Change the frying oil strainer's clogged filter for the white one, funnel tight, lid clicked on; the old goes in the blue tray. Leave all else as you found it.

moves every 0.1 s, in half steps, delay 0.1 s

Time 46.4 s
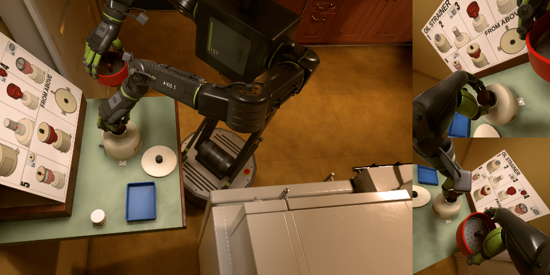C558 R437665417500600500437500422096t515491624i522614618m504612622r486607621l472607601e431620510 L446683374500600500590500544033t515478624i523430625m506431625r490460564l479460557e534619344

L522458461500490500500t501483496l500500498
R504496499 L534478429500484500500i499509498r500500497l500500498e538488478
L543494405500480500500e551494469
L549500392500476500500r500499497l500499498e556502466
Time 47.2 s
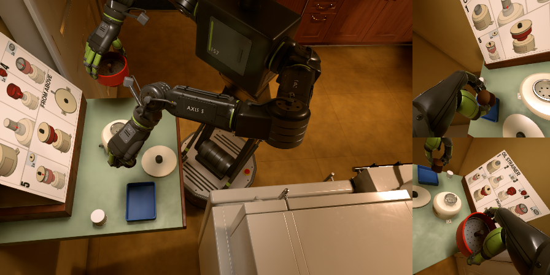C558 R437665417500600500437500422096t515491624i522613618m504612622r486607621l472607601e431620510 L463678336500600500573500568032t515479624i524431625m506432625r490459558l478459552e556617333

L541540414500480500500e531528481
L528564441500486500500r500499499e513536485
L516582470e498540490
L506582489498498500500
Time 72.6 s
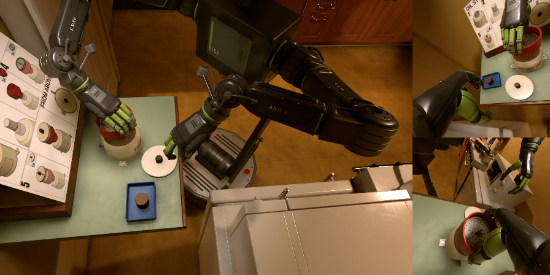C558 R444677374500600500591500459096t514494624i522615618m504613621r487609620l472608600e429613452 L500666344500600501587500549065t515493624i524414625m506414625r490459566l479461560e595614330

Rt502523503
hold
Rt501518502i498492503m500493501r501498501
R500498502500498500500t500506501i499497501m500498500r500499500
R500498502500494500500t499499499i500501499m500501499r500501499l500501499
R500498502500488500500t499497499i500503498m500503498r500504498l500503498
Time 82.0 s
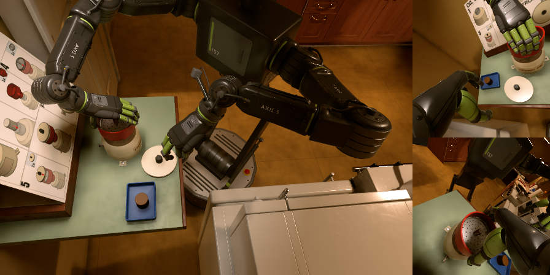C558 R444676372500600500594500534096t515491623i520616617m502613621r488610619l472606601e439618431 L497670347500600501584499554063t515492624i524414625m506414625r490459566l479461560e589614330

R490448539498492500500t499480489i501509494r500510493l499514489 L442568543498472500500
R480460572500482500500t501483490i501504498m501508495r500508494 L444570543500472500500e382516511
R474474601500474500500t499491494r500506496 L449570537500476500500e393524516
R470480621500470500500t500497497m501501500l499503496 L463564528498482502500e421532513
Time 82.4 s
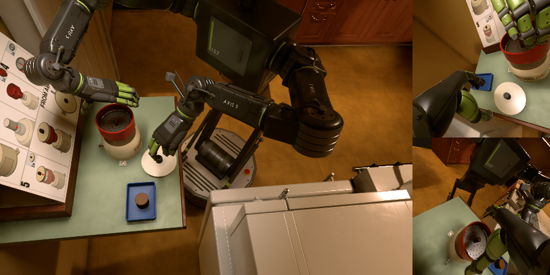C558 R442667380500600499592500540096t515471613i521627610m503625612r488622611l471618591e436612438 L485685355501600500572499569063t515492624i524414625m506414625r490459566l479461560e565616330

R469482625500468500500 L478560521498488502500e444540508
R471480625502468500500 L490556510e466536503
R472480620502468500500 L497558505500498500500
R474482610502470500500 L500548500
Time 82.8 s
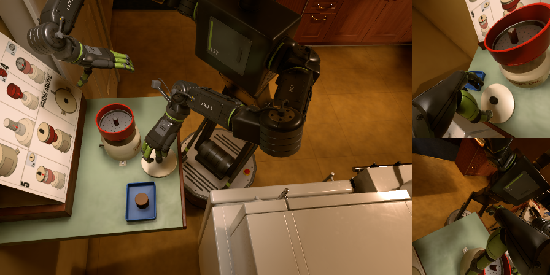C558 R435663406500600499580501559096t515468611i521625611m504626612r488626609l470621587e430607460 L479699360500600500565500576063t515492624i524414625m506414625r490459566l479461560e552623332

R477486597502474500500e493500575 L502534500
R483490573502480500500 L504518499
R489492547502488502500
R497494523502494502500 L504500499
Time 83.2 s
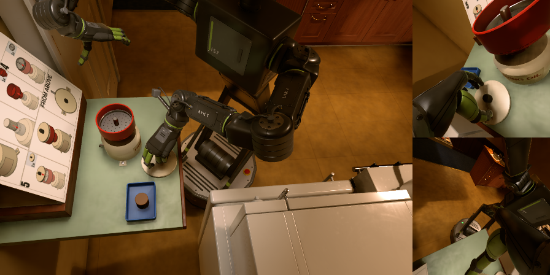C558 R429661428501600499567500574096t515468610i521625611m504626612r488626609l470621587e428607479 L479707360500600500565500576063t515492624i524414625m506414625r490459566l479461560e549629332

hold
hold
hold
R502498502
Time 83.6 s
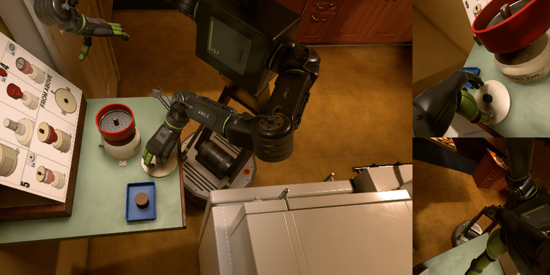C558 R429660430500600500566500576096t515468610i521625611m504626612r488626609l470621587e428607480 L479707360500600500565500576063t515492624i524414625m506414625r490459566l479461560e549629332

L502498502
hold
hold
L504498499
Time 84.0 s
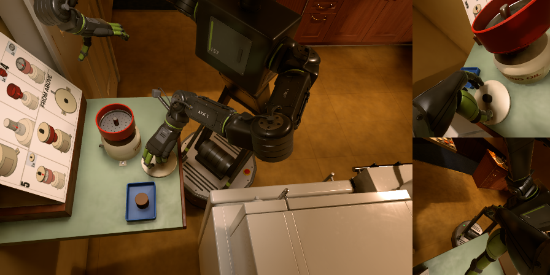C558 R429660430500600500566500575096t515468610i521625611m504626612r488626609l470621587e428607480 L479707360500600500565500576063t515492624i524414625m506414625r490459566l479461560e549629332

R506498499
L504498499
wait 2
L506508499t500495500i500505500m500505500
L510518498500498500500t500488500i500512500m500512500
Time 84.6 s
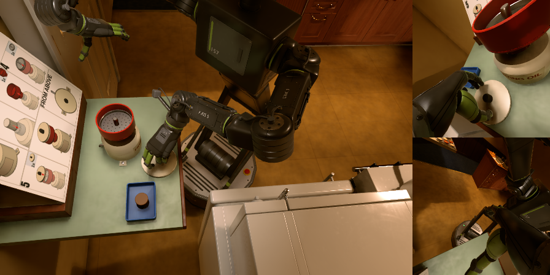C558 R429660430500600500566500575096t515468610i521625611m504626612r488626609l470621587e428607480 L479707359500600500565500576063t515492624i524414625m506414625r490459566l479461560e549629332

L508520498t500488500i500512500m500512500
R504496499 L504514499t500489500i500512500m500512500
L502510500t500490500i500512500m500512500
L502506500t500491500i500512500m500513500
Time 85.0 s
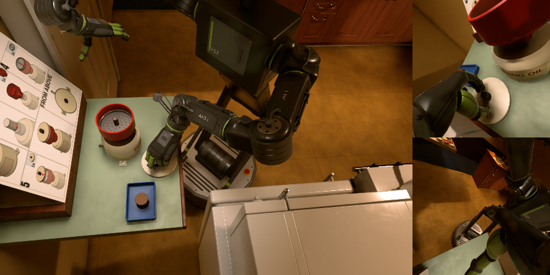C558 R429660430500600500566500575096t515468610i521625611m504626612r488626609l470621587e428607480 L480712359500600500564500577035t515479624i524429625m506429626r490459566l479461560e549632332

Lt500490500i500512500m500512500
Lt500490500i499500500m500506500
Lt500498499i499503499m500501499r500500499
Lt501489496i498507497m500503497r500500497l500500498
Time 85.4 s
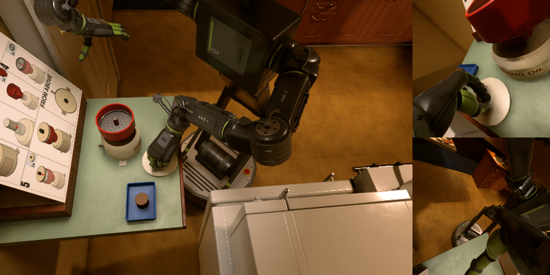C558 R429660430500600500566500575096t515468610i521625611m504626612r488626609l470621587e428607480 L480712359500600500564500576017t515471625i524436626m506441626r490459566l479461560e549632332

Lt502483493i498513495m500508495
L502496500t502487496i498510497m500506497r500500497l501500497
L502480502t502485496i498512497m500506498r500500497
L504460501l501499497e508470500
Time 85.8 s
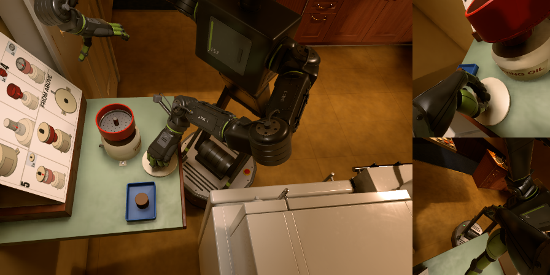C558 R429660429500600500566500575096t515468610i521625611m504626612r488626609l470621587e428607480 L480712359500600500564500576015t515470624i524437625m506443624r490460563l479461557e549631332

L504434501r500500497e511454504
L504410501t502483495l500500498e519444504
L502392502t502481494i498513496m499506498r499500497l500500498e526438505
L502384502t503479493i498514495m499507497l500500498e528436508
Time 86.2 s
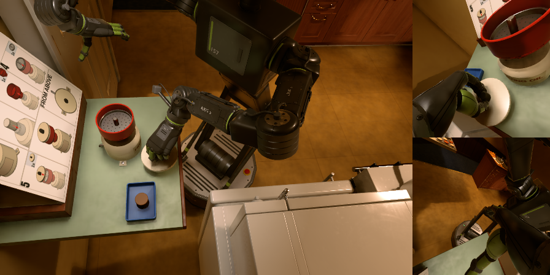C558 R429660430500600500566500575096t515468610i521625611m504626612r488626609l470621587e428607480 L480697359500600500564500577015t515470624i524438626m506443624r491460560l479461554e553620333

L504378501t503478492i498515494r500499497l500499498e531436512
L500380502t504476492i497517495m500508497r500499498e528442515
L486390509i497516494l500499499e506450521
L467408517e481460526
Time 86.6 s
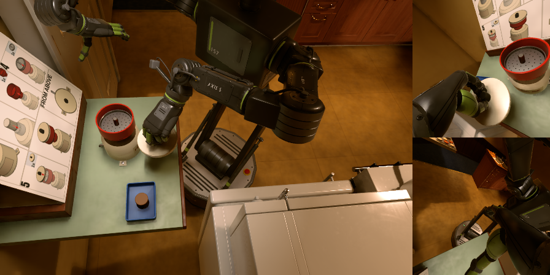C558 R429660430500600500566500575096t515468610i521625611m504626612r488626609l470621587e428607480 L479671359500600500564500577013t514469624i525438626m506444624r490459557l479460552e558607336

L437446530t504478492i497517494r500499499l500499499e444476534
L412484539t504479493i497516494m500506497e415494542
L401502545t504480493r500499499l500499499e406508548
L407506544t504481494i496515495r499499499e413514551
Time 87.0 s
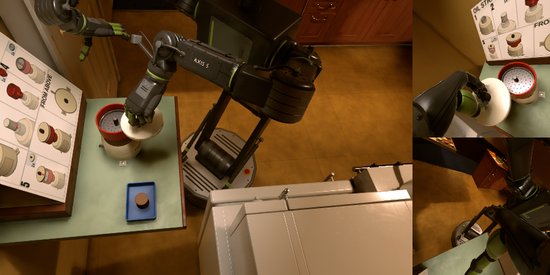C558 R429660429500600500566500575096t515468610i521625611m504626612r488626609l470621587e428607480 L464662366501600500564500577013t514469624i526438626m506444625r490458556l478459551e542604345

L424508536t504482494m500505498e430516545
L446512526i496514495e448516535
L472518512r500499500
L489522504
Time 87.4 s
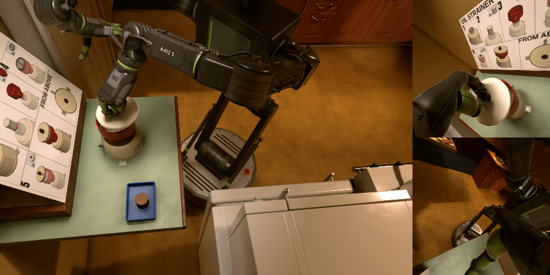C558 R429660430500600500566500575096t515468610i521625611m504626612r488626609l470621587e428607480 L448665373501600500564500577013t515469624i525438626m506444625r490457556l478458551e531607353

L500516500t503483495m499504498
L502506502500500502500
hold
hold
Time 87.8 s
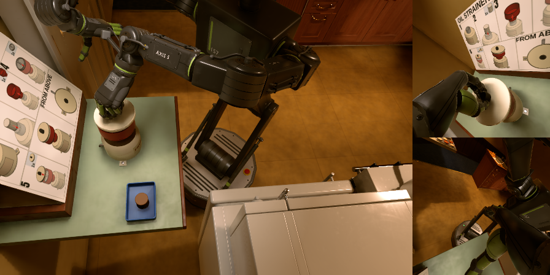C558 R429660429500600500566500575096t515468610i521625611m504626612r488626609l470621587e428607480 L447668373500600500564500577014t515470624i524438626m505444624r490457556l478458551e530609353

Lt503481494i497515495
L504496499
hold
L505496497
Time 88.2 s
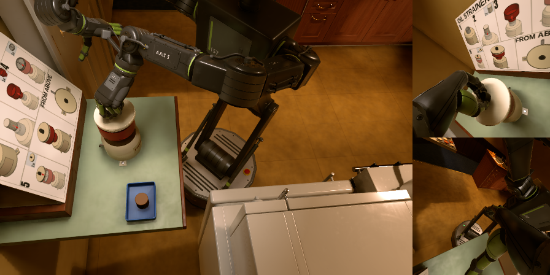C558 R429660430500600500566500575096t515468610i521625611m504626612r488626609l470621587e428607480 L447668374500600500564500576013t515469624i524438626m505444624r490457556l478458551e530609353

hold
L504496501
hold
hold
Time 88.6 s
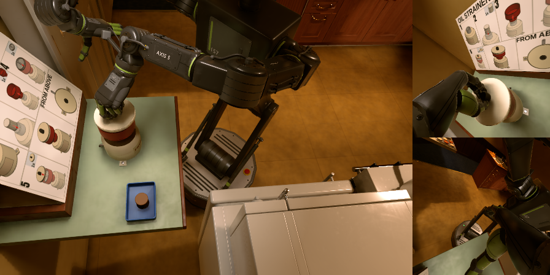C558 R429660429500600500566500575096t515468610i521625611m504626612r488626609l470621587e428607480 L448668373500600500564500577013t515469624i524438626m505444624r490457556l478458551e530609353

L505498503495500507500i498516494m501503499
L507502505491500514500
L507504503492500512500
L506504501497500507500
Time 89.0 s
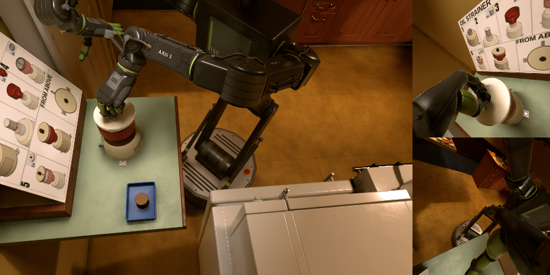C558 R429660430500600500566500575096t515468610i521625611m504626612r488626609l470621587e428607480 L448668374494600496564507576013t515470624i525438626m506444625r490457556l478458551e531608352

L504504499
L502506500
L499504494502500498500
L496502491504500497500t504482494m499503499
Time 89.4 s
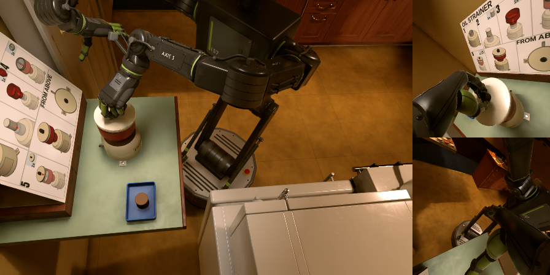C558 R429660430500600500566500575096t515468610i521625611m504626612r488626609l470621587e428607480 L448670374492600495564509576013t515470624i526438626m507444625r490457556l478458551e531609352

L499502494505500497500
L502504498505500495500
L504510501504500497500
L505516503
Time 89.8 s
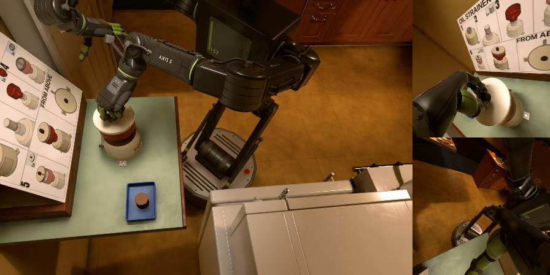C558 R429660430500600500566500575096t515468610i521625611m504626612r488626609l470621587e428607480 L447671373495600498564504577013t515470624i526438626m506444625r490457556l478458551e530610351

L504518501
L504524501
L504524501t505481494i496517494
L504520499t502480494i496514496m500508496
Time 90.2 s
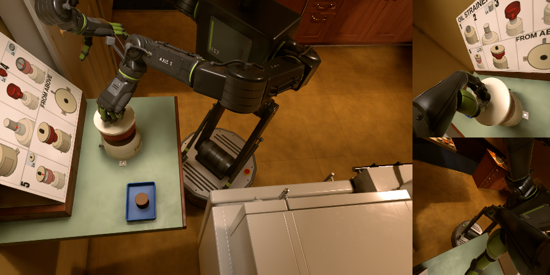C558 R430660430500600500566500575096t515468610i521625611m504626612r488626609l470621587e428607480 L447673373494600499564505577013t515469624i526438626m506444625r490457556l478458551e530612351

L504508499t502480493i496515495m500508495e497496505
L504496499
L504494501m500507496
hold
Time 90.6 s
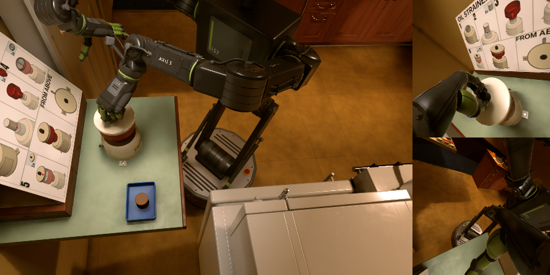C558 R429660429500600500566500575096t515468610i521625611m504626612r488626609l470621587e428607479 L447672373496600499564503576012t515469624i525438626m506445624r490457556l478458551e530611351

L504496501
hold
hold
hold
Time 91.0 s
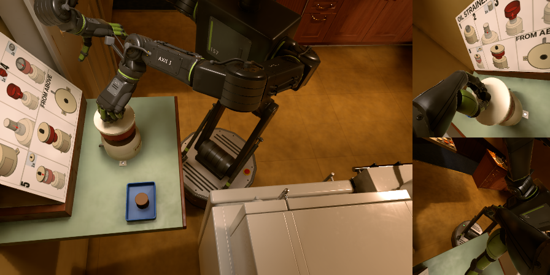C558 R429660430500600500566500575096t515468610i521625611m504626612r488626609l470621587e428607480 L447672373496600499564504576012t515468624i526437627m506445625r490457556l478458551e530610351

Lt503481494i497514496m500506497
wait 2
Lt501491497i498507497m500503498
L502498502500498500500t499500500i499500500m500501500
Lt500502500i500498500m500498500
L502494502t500504500i500496500m500496500
L504480501t500510500i500489499m500488500r500501502l500501501
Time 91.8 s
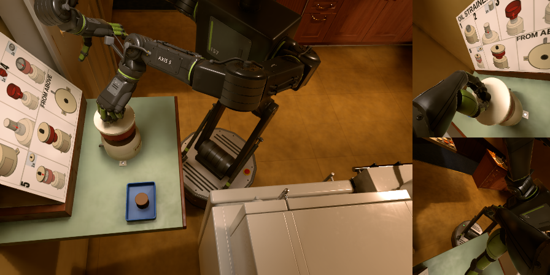C558 R429660429500600500566500575096t515468610i521625611m504626612r488626609l470621587e428607480 L447672373496600499564504577016t515471624i526435627m506443625r490457556l478458551e530610352

L505464503500502500500t500522500i499479498m500472499r500500504l501503503
L511450502t500530500i499473499m500467500r500501505l500501504
L520442500t500521500i499480499m500477500r500503505l500501503
L545444501502500498500i499490500m500487501r500503504l501501506
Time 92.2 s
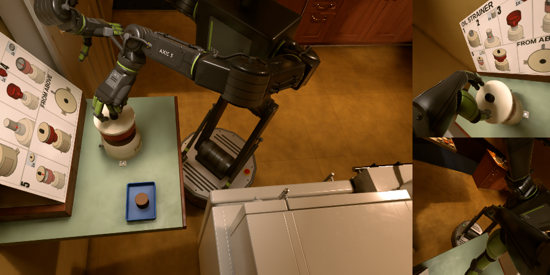C558 R429660430500600500566500575096t515468610i521625611m504626612r488626609l470621587e428607480 L449663373496600499564504577075t514499624i525408625m506410625r490458561l478460554e533606352

L568450504m500496500r500501504e546464486
L587458506501500496500m500498500
L598462508r500500502
L596466508501500496500
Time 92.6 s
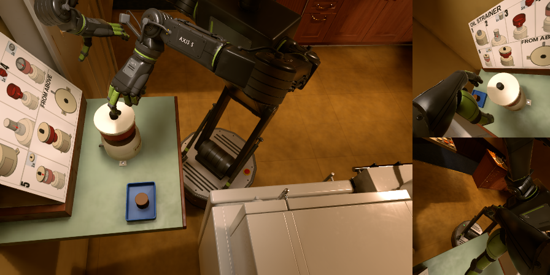C558 R429660430500600500566500575096t515468610i521625611m504626612r488626609l470621587e428607480 L463654374498600500564502577080t514501624i524405626m506406625r490460565l479461559e541600349

L587472506501500496500r500500501
L564478505
L544486503
L523492501
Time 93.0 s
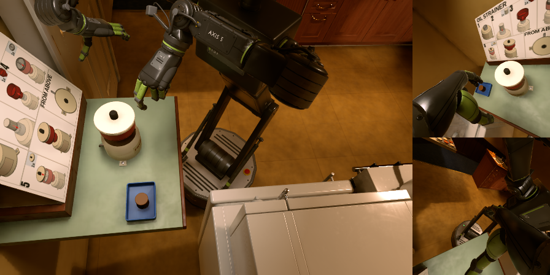C558 R429660430500600500566500575096t515468610i521625611m504626612r488626609l470621587e428607480 L479649375499600500564501577080t514501624i524405626m506406625r490460566l479461559e554596344

hold
hold
L502500502500500498500
hold
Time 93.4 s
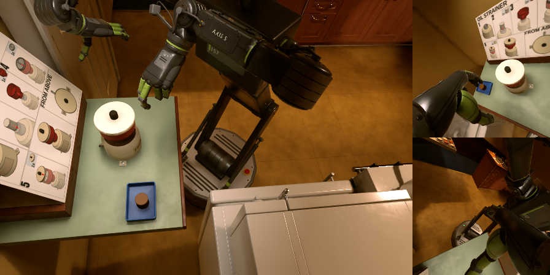C558 R429660430500600500566500575096t515468610i521625611m504626612r488626609l470621587e428607480 L480648375500600500564500577080t514501624i524405626m506406625r490460566l479461559e555596344

hold
hold
hold
hold
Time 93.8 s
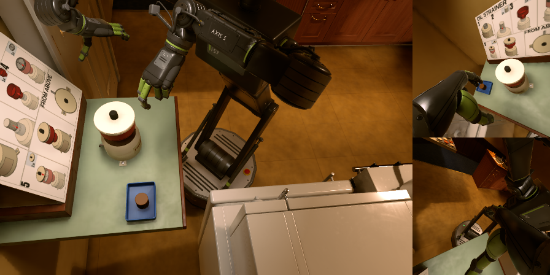C558 R429660430500600500566500575096t515468610i521625611m504626612r488626609l470621587e428607480 L480649375500600500564500577080t514501624i524405626m506406625r490460566l479461559e555596344

hold
hold
hold
hold
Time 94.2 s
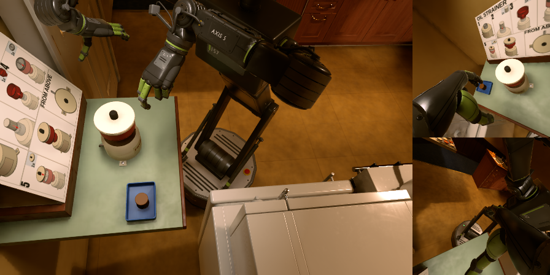C558 R429660430500600500566500575096t515468610i521625611m504626612r488626609l470621587e428607480 L480649375500600500564500577080t514501624i524405626m506406625r490460566l479461559e555596344

done
